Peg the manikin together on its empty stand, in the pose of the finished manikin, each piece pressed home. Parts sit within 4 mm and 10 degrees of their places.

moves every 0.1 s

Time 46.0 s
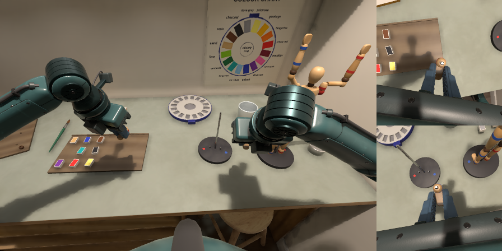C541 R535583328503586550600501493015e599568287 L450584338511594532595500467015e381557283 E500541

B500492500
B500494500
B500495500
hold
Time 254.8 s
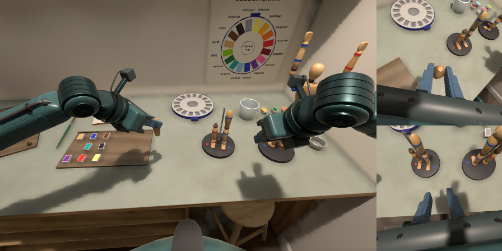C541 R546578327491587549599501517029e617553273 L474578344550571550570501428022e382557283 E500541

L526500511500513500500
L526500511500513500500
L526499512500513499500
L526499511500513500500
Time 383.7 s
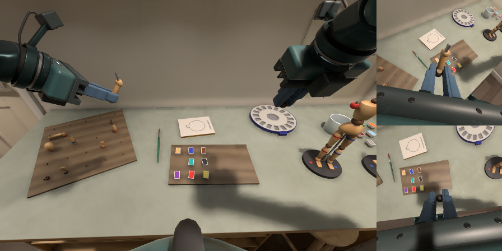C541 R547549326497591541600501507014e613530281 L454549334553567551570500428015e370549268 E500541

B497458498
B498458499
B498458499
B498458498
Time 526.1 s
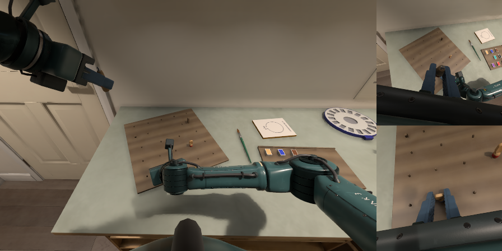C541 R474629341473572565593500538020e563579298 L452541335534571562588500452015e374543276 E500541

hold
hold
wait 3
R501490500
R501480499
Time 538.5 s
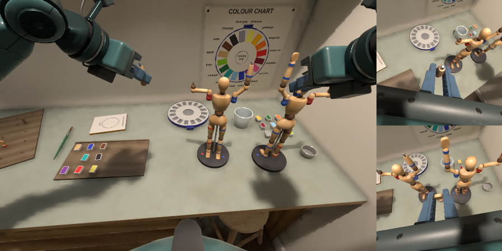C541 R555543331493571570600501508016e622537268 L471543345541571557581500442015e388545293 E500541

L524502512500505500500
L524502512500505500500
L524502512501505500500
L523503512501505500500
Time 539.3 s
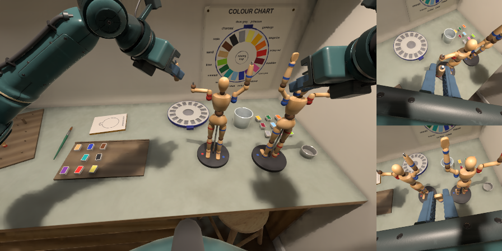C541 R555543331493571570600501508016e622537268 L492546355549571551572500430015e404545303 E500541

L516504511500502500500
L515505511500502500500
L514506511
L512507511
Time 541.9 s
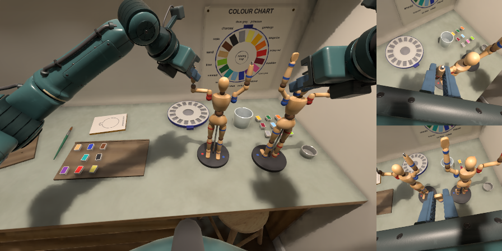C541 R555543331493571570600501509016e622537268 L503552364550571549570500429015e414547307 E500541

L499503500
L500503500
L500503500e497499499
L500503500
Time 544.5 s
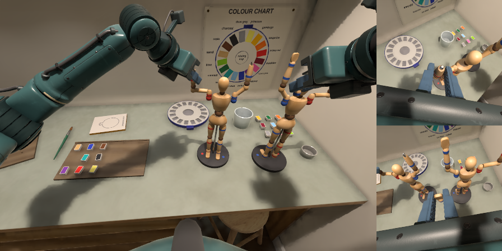C541 R555543331493571570600501509016e622537268 L503554364550571549570500429026e414547306 E500541

hold
hold
hold
L495499495
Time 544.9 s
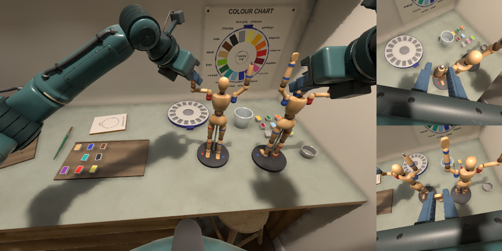C541 R555543331493571570600501509016e622537268 L503554364550571549570500429031e413548306 E500541

L489498489
L485496486
L484495484
L483494484
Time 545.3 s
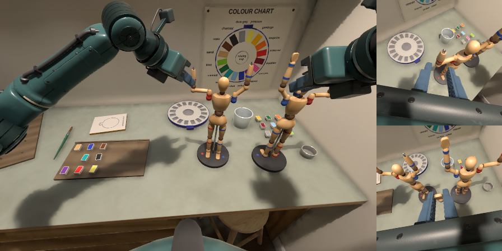C541 R555543331493571570600501509016e622537268 L496552358550571549570500429031e408548304 E500541

L481494484500499501500
L478493485500498501500
L475491485500497500500
L473491485500497500500
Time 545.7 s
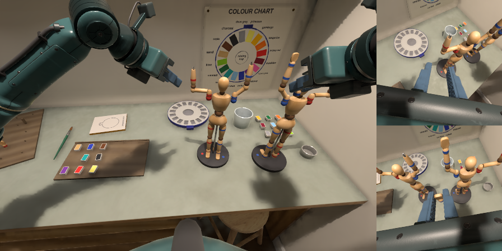C541 R555543331493571570600501509016e622537268 L486548351548571551572501431031e399547300 E500541

L472491485500496500500
L472490485500496500500
L472488485500496500500
L473488484500496500500
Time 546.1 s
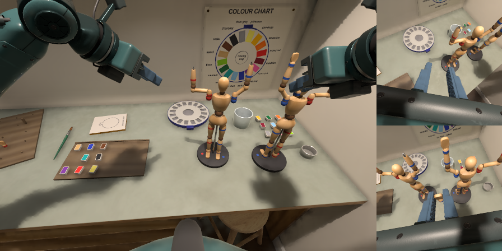C541 R555543331493571570600501509016e622537268 L475544345545571554576501435031e390546294 E500541

L474490484500496500500e480492483
L476492485499497500500
L477493487499497500500
L480493488500497500500
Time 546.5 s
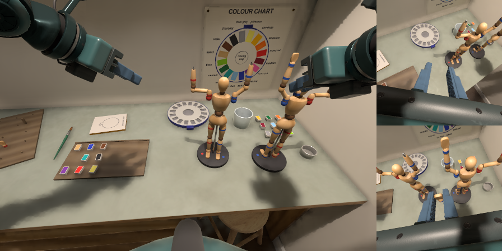C541 R555543331493571570600501509016e622537268 L466541340543571556579500439031e382544287 E500541

L482494489500497500500
L484494490500498500500
L485495492500498500500
L491498495
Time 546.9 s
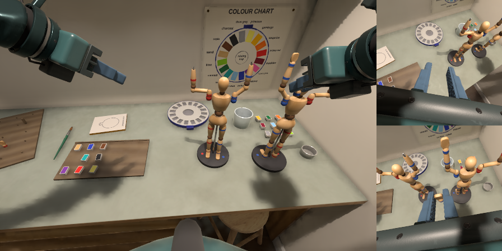C541 R555543331493571570600501509016e622537268 L458538335541570558581500442031e377542281 E500541

L497500499
L500500500
hold
hold
R497497503500501500500
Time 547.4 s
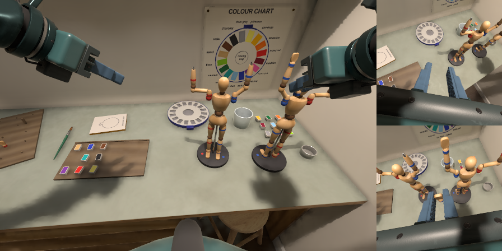C541 R555543331493571570600501509016e622537268 L458538335541571558581500442031e377542280 E500541

R493495506500503500500
R490494507500504500500
R490494507500504501500
R490493507500504501500
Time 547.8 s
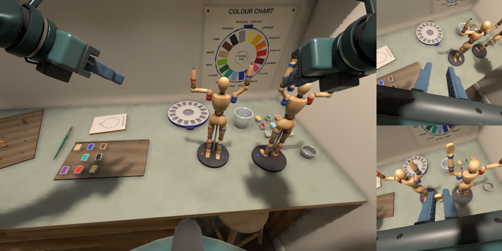C541 R552540334496571570600501504016e618536275 L458538335541571558581500442031e377542280 E500541

R490492508500504501500
R488492509500504500500
R487491509500505500500
R486491510500505501500e484488517
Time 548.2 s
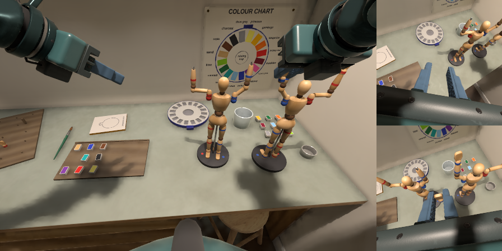C541 R548537337500571570600502498016e611534284 L458538335541571558581500442031e377542281 E500541

R485490511500505501500e484481514
R485490512500506501500e485478512
R485490512500506501500e484477511
R485490512501505501500e484478509
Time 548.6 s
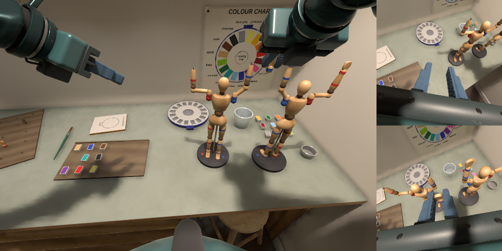C541 R541533342505572569599503489016e604525289 L458538335541571558581500442031e377543280 E500541

R486491513501505501500e484480508
R489494515500504501500e485487507
R493497517500503501500e488494507
R497501517500502500500
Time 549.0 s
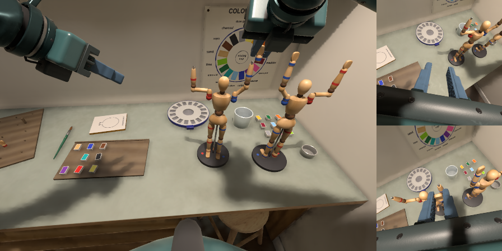C541 R537530349509572569598504483016e599519293 L458538335541571558581500442031e377542281 E500541

R500503516
R502505515
R503504514
R502504513
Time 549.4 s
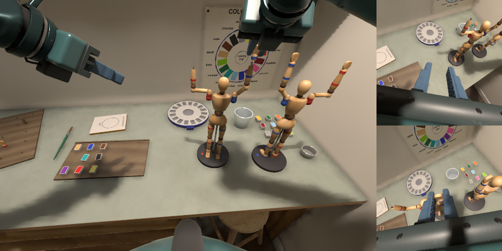C541 R537531355510572569598504482016e597520294 L458538335541571558581500442031e377542281 E500541

R501503511
R500502507
hold
hold
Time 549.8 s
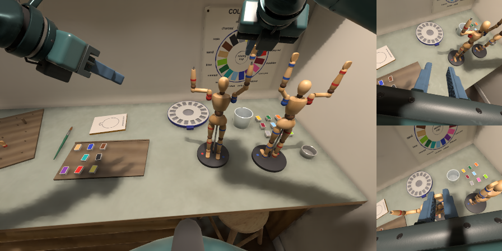C541 R537533358510572569598504482016e597521295 L458538335541571558581500442031e377542280 E500541

hold
R501500499
R501501499
R501501498
R501501499
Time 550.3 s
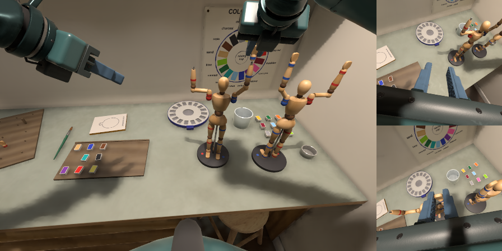C541 R537533358510571569598504482016e597521294 L458538335541571558581500442031e377542281 E500541

hold
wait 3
R500501499
R501501499
R501502500
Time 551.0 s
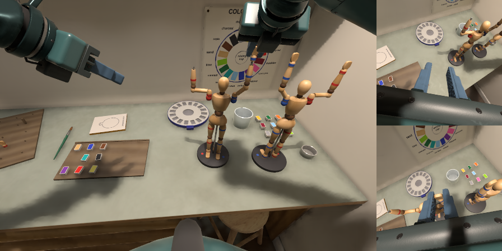C541 R538533357510571569598504482016e597522294 L458538335541571558581500442031e377542281 E500541

R501503500
R500503500
R500502500
R500502500
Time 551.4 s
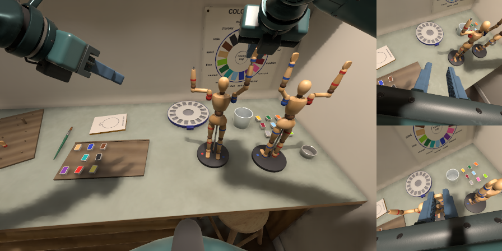C541 R538534358510571569598504482016e598522294 L458538335541571558581500442031e377542281 E500541

R500503500
R500504500
R500504500
R500503500
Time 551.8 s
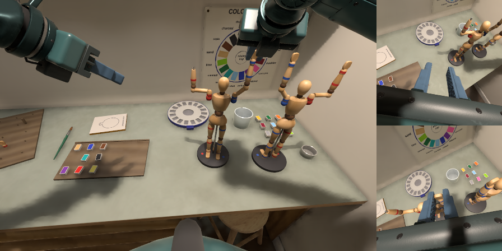C541 R538536358510572569598504482016e598523294 L458538335541571558581500442031e377542280 E500541

R500502500
R500503499
R500504499
R501505500
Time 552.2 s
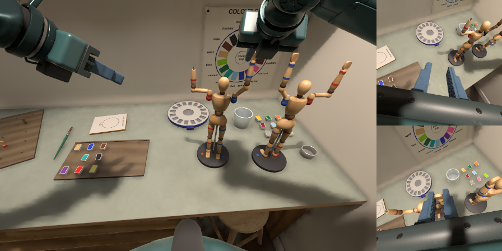C541 R538536357510571570598505482016e598523294 L458538335541571558581500442031e377542281 E500541

hold
R500505500
hold
hold
R500503500498500500500
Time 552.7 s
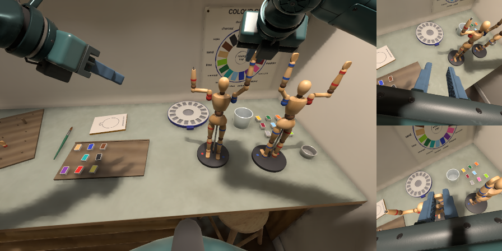C541 R538536358510571570598505482016e598524294 L458538335541571558581500442031e377542281 E500541

R500501500
R500500500
R500498500
R500497499
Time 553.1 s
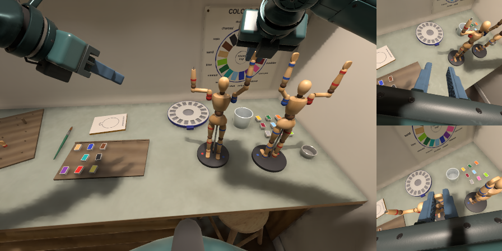C541 R538536358510572569598505482016e598523294 L458538335541571558581500442031e377542280 E500541

R500496499
hold
hold
hold
R500499500
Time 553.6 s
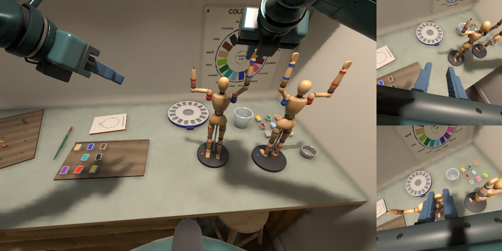C541 R538535357510572569598505482016e598523294 L458538335541571558581500442031e377542280 E500541

R500497500
R500496500
R500496500
R501497500
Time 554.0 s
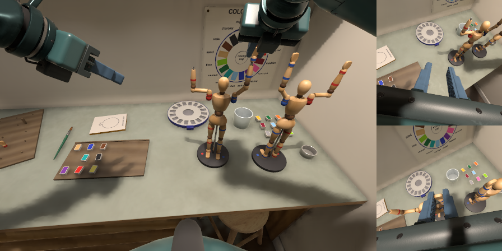C541 R538533357510572569598505482016e597522294 L458538335541571558581500442031e377542281 E500541

R501498500
hold
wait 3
R500501500
hold
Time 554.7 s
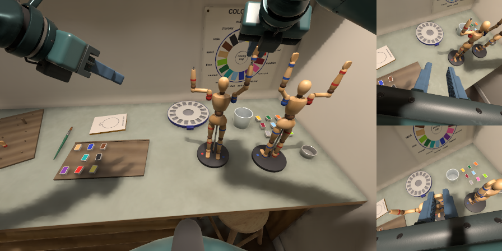C541 R538533357510572569598505482016e597522294 L458538335541571558581500442031e377542281 E500541

R499502501
hold
hold
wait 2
R500501501
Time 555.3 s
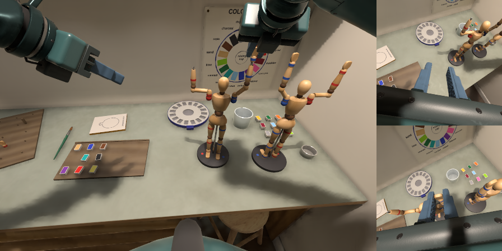C541 R538534358510572569598505482016e597522294 L458538335541571558581500442031e377542281 E500541

R500502501
R500503501
R500503500
R501503500
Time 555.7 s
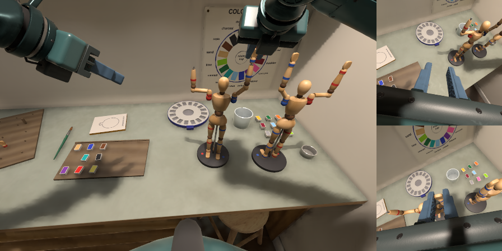C541 R538535358510572569598505482016e597523294 L458538335541571558581500442031e377542281 E500541

R501503500
R500503500
R500503500
R500503500
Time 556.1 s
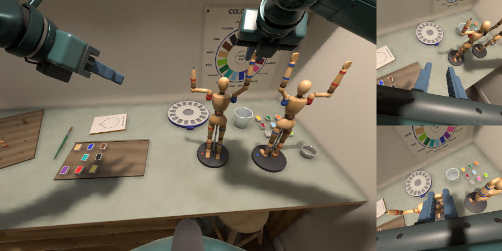C541 R538536358510572569598505482016e598523294 L458538335541571558581500442031e377542281 E500541

R500503500
R500504500e501498499
R500504501
R500505501
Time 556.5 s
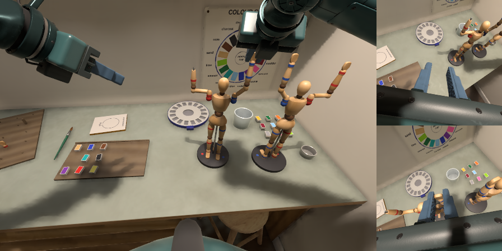C541 R538536358509571569598505482016e598523294 L458538335541571558581500442031e377543281 E500541

R500507501
hold
hold
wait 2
R499506501
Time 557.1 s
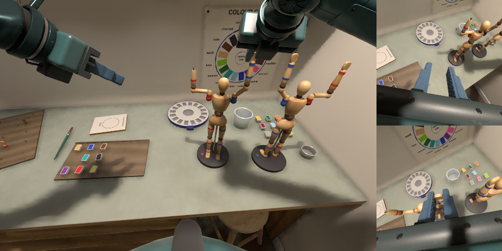C541 R538536358509571570598505482016e598523294 L458538335541571558581500442031e377543281 E500541

R499504501
R500502501
R500500501 L500500501
hold
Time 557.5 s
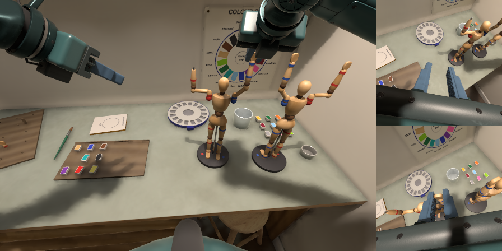C541 R538536358509572569598505482016e598523294 L458538335541571558581500442031e377543280 E500541

R500499501
hold
hold
hold
R501498500
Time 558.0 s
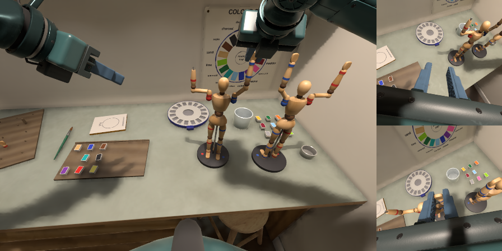C541 R538536358509572569598505482016e598523294 L458538335541571558581500442031e377543280 E500541

hold
R500497500
hold
R500498500
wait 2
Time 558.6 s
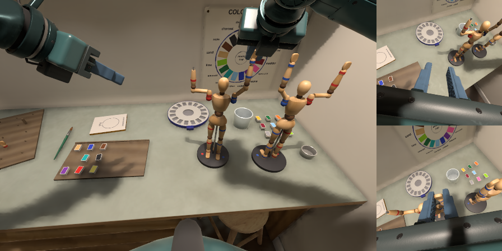C541 R538535358510572569598505482016e598523294 L458538335541571558581500442031e377543280 E500541

hold
R500499500
R500498501
R500496501
R500496500
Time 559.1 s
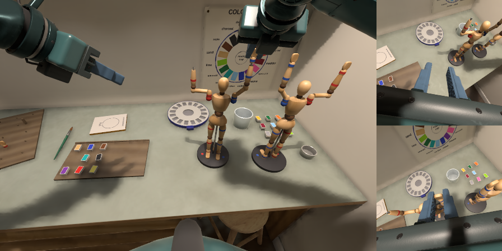C541 R538534358510572569598505482016e597522294 L458538335541571558581500442031e377543280 E500541

R500496499
hold
hold
hold
R500501500
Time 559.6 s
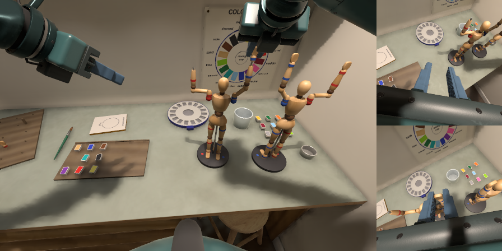C541 R538533358510572569598505482016e597522294 L458538335541571558581500442031e377543280 E500541

R500502500
R500502500
hold
hold
R500501500
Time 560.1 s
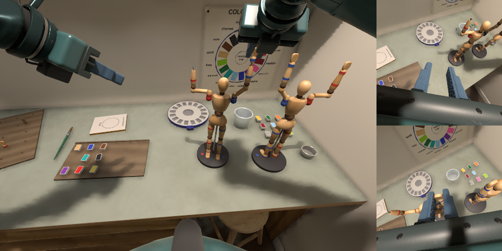C541 R538534358510572569598505482016e597522294 L458538335541571558581500442031e377543280 E500541

hold
R500502500
R500503499
R500504499
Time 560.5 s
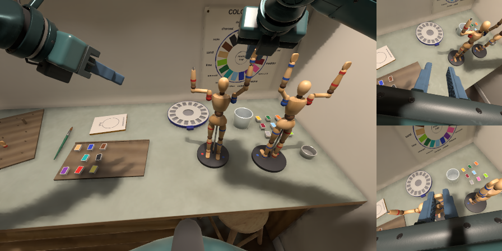C541 R538535358510572569598505482016e598523294 L458538335541571558581500442031e377543280 E500541

R500504500
R499504500
R499503500
R499503500
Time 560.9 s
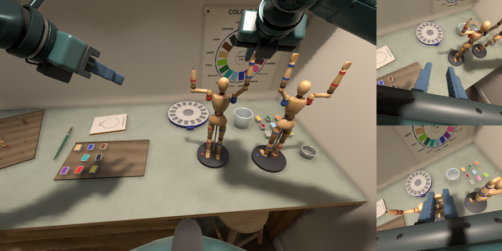C541 R538536358510572569598505482016e598523294 L458538335541571558581500442031e377543280 E500541

R500504500
R500503500500500500500
hold
hold
R499504501
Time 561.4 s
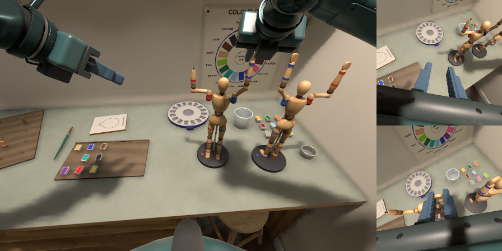C541 R538536358510571570598505481016e598524294 L458538335541571558581500442031e377543281 E500541

R499505501
R499506501
R500508501
R499508501
R499508500
